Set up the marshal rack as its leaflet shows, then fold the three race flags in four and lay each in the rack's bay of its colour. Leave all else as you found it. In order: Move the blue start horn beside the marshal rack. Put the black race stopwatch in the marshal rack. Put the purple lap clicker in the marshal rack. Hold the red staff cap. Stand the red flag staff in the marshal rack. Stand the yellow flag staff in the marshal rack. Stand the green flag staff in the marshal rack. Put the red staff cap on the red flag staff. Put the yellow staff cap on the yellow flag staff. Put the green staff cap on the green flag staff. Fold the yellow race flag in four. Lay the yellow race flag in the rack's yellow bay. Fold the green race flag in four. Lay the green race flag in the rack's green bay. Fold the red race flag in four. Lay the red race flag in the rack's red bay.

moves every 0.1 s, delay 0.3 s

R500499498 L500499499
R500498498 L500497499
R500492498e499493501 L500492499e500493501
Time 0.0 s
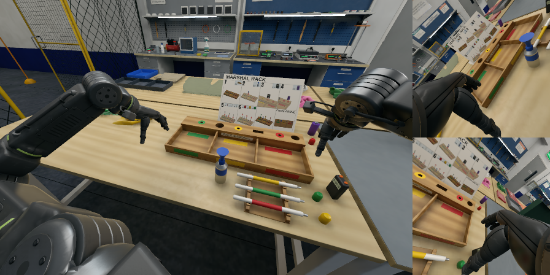C537 R581568337500600500561500580080t513490603i518589604m503589605r489590602l476588586e599532249 L455573357500600500440500420080t513510603i518411604m503410605r489410602l476412586e389563296 E537537

R500485499e499486501 L500484498e500485500
R500476499e499478501 L500476498e500477501
R500468499e499473501 L500468498e501473503
R500466498e499470501 L500466498e501471503
R500467498e499470501 L501467499e501471502
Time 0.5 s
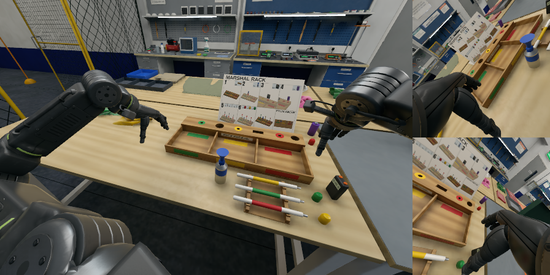C537 R581567337500600500561500580080t513490603i518589604m503589605r489590602l476588586e599531249 L455573357500600500440500420080t513510603i518411604m503410605r489410602l476412586e389562296 E537537

R501469498e499470501 L500469499e500470501
R501472499e500472501 L500472499e500472501
R501471499e500472501 L500471498e500471500
R500470499e500471501 L500470498e500470500
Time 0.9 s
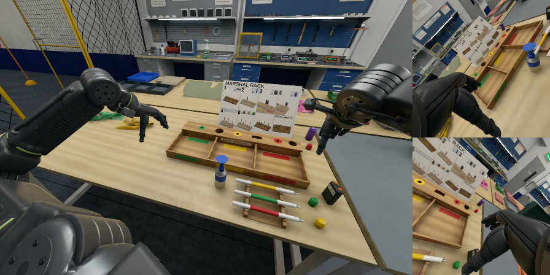C537 R581566337500600500561500580080t513490603i518589604m503589605r489590602l476588586e599530249 L455572357500600500440500420080t513510603i518411604m503410605r489410602l476412586e389561297 E537537

R500468498e499469501 L501468498e500468501
R500469498e499470501 L500469498e500469501
R500471498e499472501 L500471498e500471501
R500473498e500474501 L500473499e500473501
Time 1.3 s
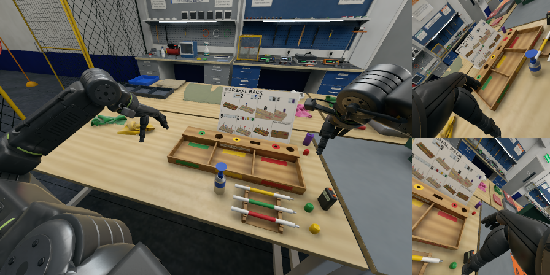C537 R581566337500600500561500580080t513490603i518589604m503589605r489590602l476588586e599531249 L455572357500600499440499420080t513510603i518411604m503410605r489410602l476412586e389562297 E537537

R500477498e501475501 L500477499e500473499
R500484498e501481501 L500483499e499479498
L500491498
hold
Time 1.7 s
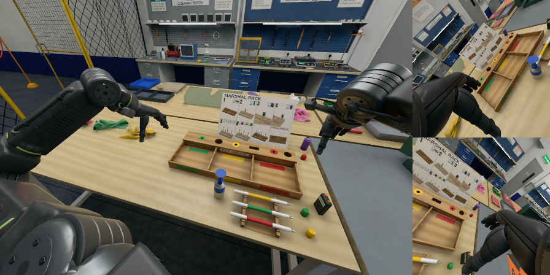C537 R581566337500600500561500580080t513490603i518589604m503589605r489590602l476588586e599531249 L455572357500600499440499420080t513510603i518411604m503410605r489410602l476412586e389562297 E537537

hold
R500499499
hold
hold
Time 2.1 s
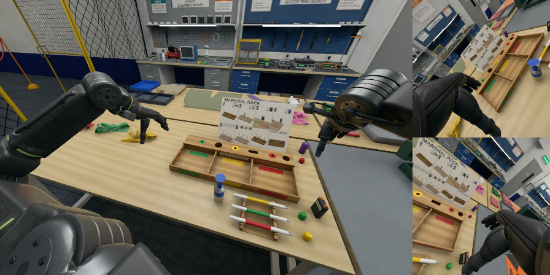C537 R581568337500600500561500580080t513490603i518589604m503589605r489590602l476588586e599532249 L455574357500600499440499420080t513510603i518411604m503410605r489410602l476412586e389563296 E537537

B501499501
B506495508
B515486522
B526476539
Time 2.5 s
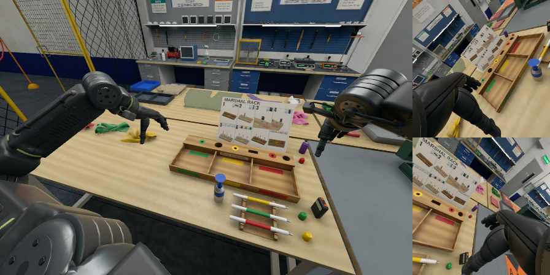C537 R581568337500600500561500580080t513490603i518589604m503589605r489590602l476588586e599532249 L455574357500600499440499420080t513510603i518411604m503410605r489410602l476412586e389563296 E537537

B536467552
B543461561
B547458567
B547458568
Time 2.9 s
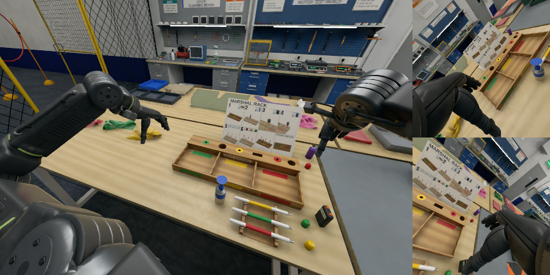C537 R582567337500600500561500580080t513490603i518589604m503589605r489590602l476588586e601533249 L456573357500600500440500420080t513510603i518411604m503410605r489410602l476412586e391563297 E537537

B544461563
B537467554
L498499498 B529474542
B518483527
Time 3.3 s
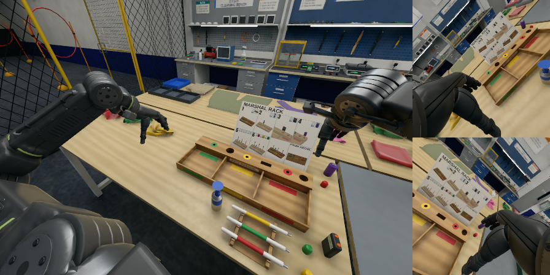C537 R580568337500600500561500580080t513490603i518589604m503589605r489590602l476588586e598532249 L455573357500600499440499420080t513510603i518411604m503410605r489410602l476412586e388563296 E537537

hold
hold
hold
hold
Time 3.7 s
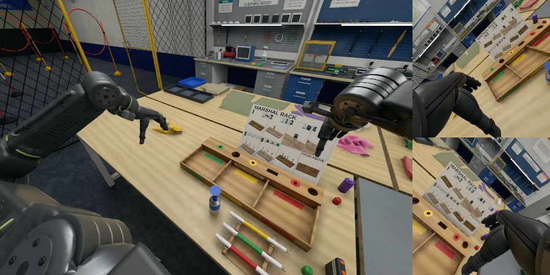C537 R580568336500600500561500580080t513490603i518589604m503589605r489590602l476588586e598532249 L454573357499600499440499420080t513510603i518411604m503410605r489410602l476412586e387563295 E537537

hold
hold
hold
hold
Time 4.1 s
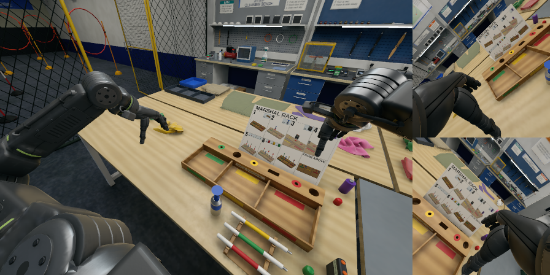C537 R581568337500600500561500580080t513490603i518589604m503589605r489590602l476588586e600532249 L455574357500600500440500420080t513510603i518411604m503410605r489410602l476412586e390563296 E537537

hold
hold
hold
hold
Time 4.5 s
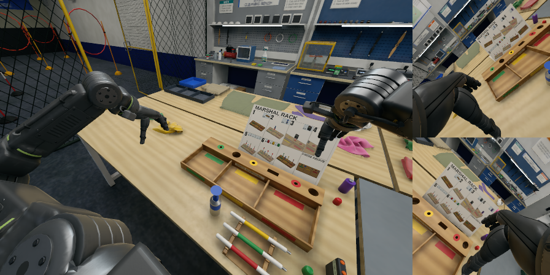C537 R581568337500600500561500580080t513490603i518589604m503589605r489590602l476588586e599532249 L455573357500600500440500420080t513510603i518411604m503410605r489410602l476412586e389563296 E537537

hold
hold
E488503
E461509
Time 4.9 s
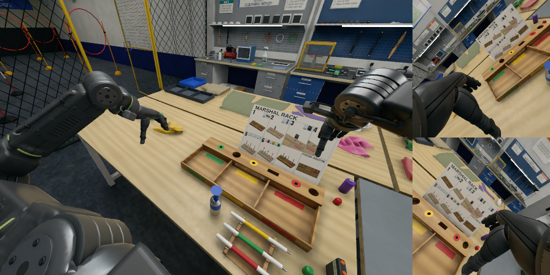C537 R581568337500600500561500580080t513490603i518589604m503589605r489590602l476588586e599532249 L455573357500600499440499420080t513510603i518411604m503410605r489410602l476412586e389563296 E537537

E427517
E397523
E384526
E390525
E416519
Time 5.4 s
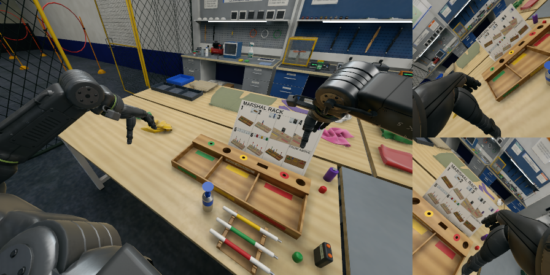C539 R561567350500600500546500589080t513490603i518589604m503589605r489590602l476588586e595532266 L434573348500600499454499411080t513510603i518411604m503410605r489410602l476412586e379562277 E527539

hold
hold
hold
hold
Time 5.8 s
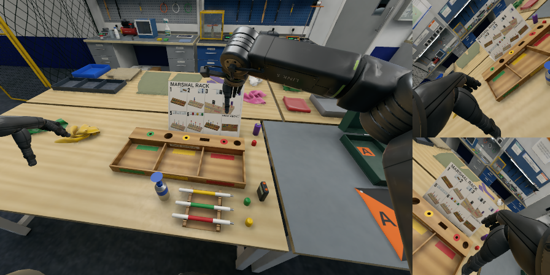C545 R506565366500600500505500600080t513490603i518589604m503589605r489590602l476588586e571530304 L391571312500600499495499400080t513510603i518411604m503410605r489410602l476412586e371561224 E503544

hold
hold
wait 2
Li501500500r500506501l500501500
Lm501500500r500528499l501515506
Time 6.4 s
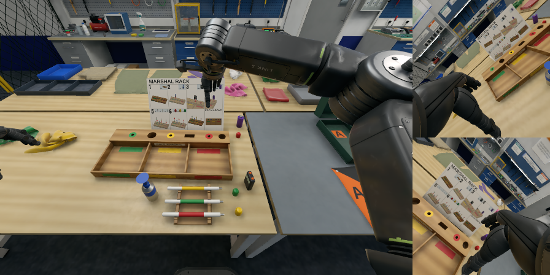C546 R500565366500600500500500600080t513490603i518589604m503589605r489590602l476588586e568530308 L387571307500600499500499400080t513510603i518411604m503410605r489410602l476412586e372560218 E500545

Li502500500r501552479l504541500
Lm502500500r502548457l506553479
Lr500528459l504538462
Lr500505475l501515465
Lr501500493l500500483
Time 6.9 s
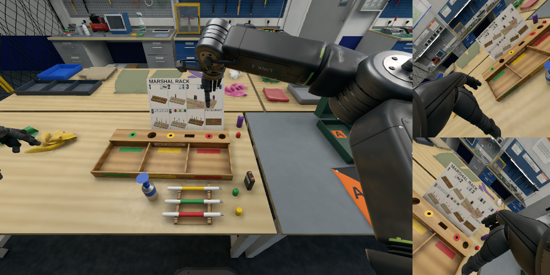C546 R500565366500600500500500600080t513490603i518589604m503589605r489590602l476588586e568530308 L387571307500600499500499400080t513510603i519411604m504410605r491460583l480452586e372560218 E500545

Ll501500497
R506500498 L505501499500499499500i500503501r501500497l501500497
R516500498e512494495 L512505500501498495500t500492502i500507502m500504501e500505501
R531500497e525487488 L522511501501496491500t500498501i500503501m500502500e501511501
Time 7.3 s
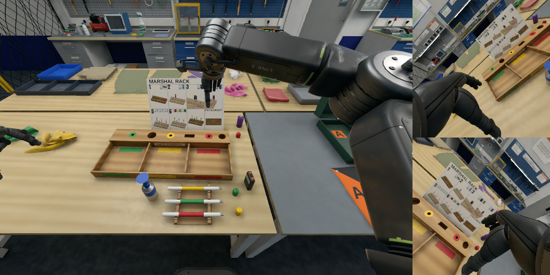C546 R500565366500600500500500600080t513490603i518589604m503589605r489590602l476588586e568530308 L387571307500600499500499400080t513511603i520411604m505410605r491466559l482467553e372560218 E500545

R547499496e536478480 L532518502502495486500t500495501i500503501m500503500r500500499e502517500
R557499493e543474473 L539524502503493482500t500501500i500498500e504519497
R562501491e545477470 L542529503503492480500e505522494
R562503489e546488471 L542533503503492479500e506523493
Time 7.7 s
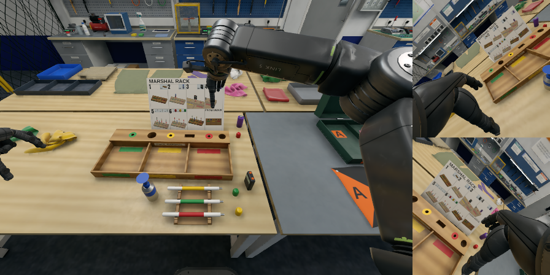C546 R507565366500600500500500600080t513490603i518589604m503589605r489590602l476588586e574526305 L393574308508600500503500400080t513507604i520415606m505413606r492466556l482467550e372563218 E500545

R560505488e546499473 L541536505503492479500e507526495
R559507487e545508473 L540538507503492478500e509530496
R558509485e545512472 L538539508503492478500e510529495
R558510485e544515470 L537540508504492478500
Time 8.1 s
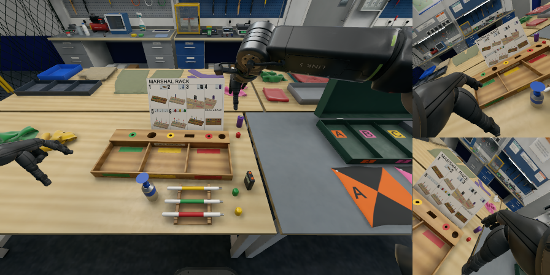C545 R526566364500600500500500600080t513490603i518589604m503589605r489590602l476588586e589521296 L406584309529596505512502401080t513507604i520416606m505414605r492466556l482467550e373570217 E500545

R558510485500500500500e541516469 L536542506504492479500
R557511486 L535544506503493482500
R555512486 L534545506502495487500
R553513484 L533547507501497492500
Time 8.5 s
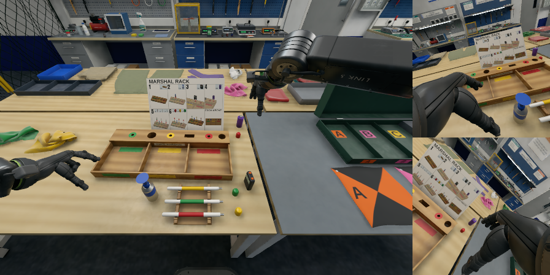C546 R544569359500600500500500600080t513490603i518589604m503589605r489590602l476588586e603526286 L418596313550586512521501402080t513507604i520416606m505414605r492466556l482467550e376578215 E500545

R553516482 L533550507501498496500
R553518479 L530549506
R553522476 L524541505
R551524474 L516529503
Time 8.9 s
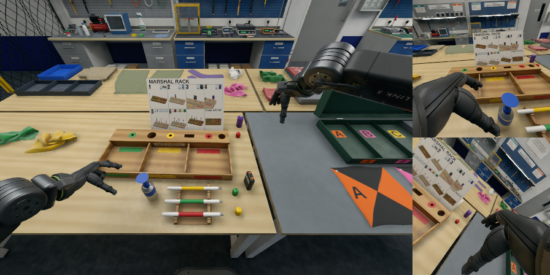C546 R563574354500600501500499600080t513490603i518589604m503590605r489590602l476588586e614532276 L430613316559579516526499403080t513507604i520416606m505414605r492466556l482467550e377582217 E500545

R549527474 L509517501
R544526476 L504508500
R535522479
R524516484
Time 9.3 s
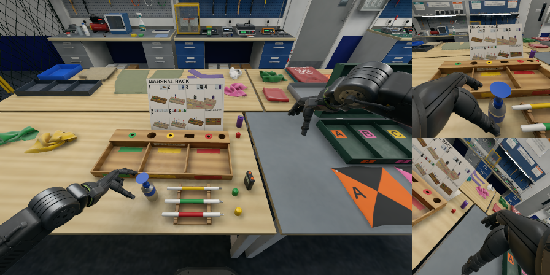C546 R577581347500600501500499600080t513490603i518589604m503589605r489590602l476588586e622541262 L435622317560579516526500404080t513507604i520416606m505414605r492466556l482467550e379588220 E500545

R514509490
R506504495
hold
hold
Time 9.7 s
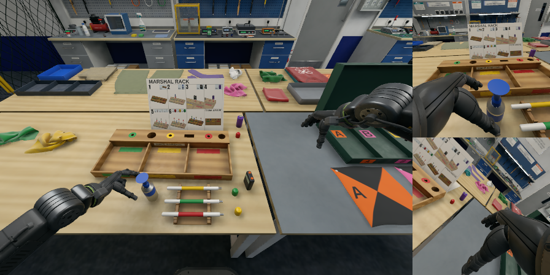C545 R587587342500600501500499600080t513490603i518589604m503589605r489590602l476588586e625547254 L435623317559579516526500404080t513507604i520416606m505414605r492466556l482467550e379588221 E500545

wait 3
R499498499 L499499498
hold
hold
R500499498
hold
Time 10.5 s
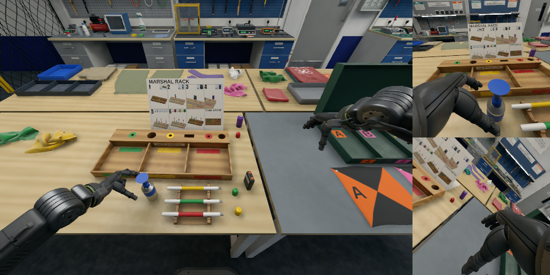C545 R587587342500600500500500600080t513490603i518589604m503590605r489590602l476588586e626547253 L435623317559579516526500404080t513507604i520416606m505414605r492466556l482467550e379588220 E500545

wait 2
L502503500t500495500i500502499m500505500
L505507501i500502499
L508513503i500501499
L510518504t500497500i500498499m500504500
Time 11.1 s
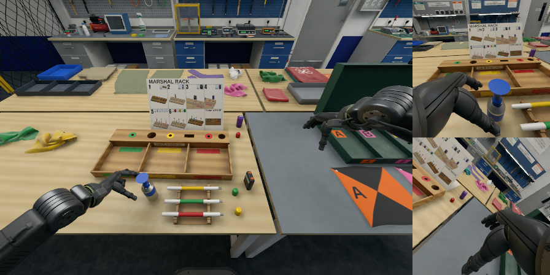C545 R587587341500600500500500600080t513490603i518589604m503590605r489590602l476588586e626547253 L435623317559579516526500404078t513506604i520417606m505415605r492466556l482467550e379588220 E500545

L512521504i501497498
L514521504i501497498
L513518503t500492501i500496499m500503500r500500499
L510514502t500499500i500494498m500501500r499500500
